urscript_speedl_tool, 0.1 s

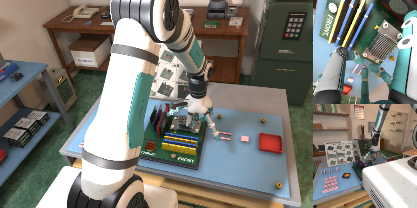R 94 693 670, -1 100 1, 64 0 77, 20, tips 0 -18 132, 113 -37 129, 10 14 132, -11 14 132, -113 -37 129. Base. Camera 792, -7 65 75, 100 10 0

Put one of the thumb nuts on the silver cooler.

speedl(in_tool([0.000, 0.000, 0.000, 0.00, 0.00, 0.00]), a=5)
rq_move(223)
set_thumb([0.000, 0.000, 0.000])
set_index([0.000, 0.000, 0.000])
set_middle([0.000, 0.000, 0.000])
set_ring([0.000, 0.000, 0.000])
set_little([0.000, 0.000, 0.000])
set_base([0.000, 0.000, 0.00])
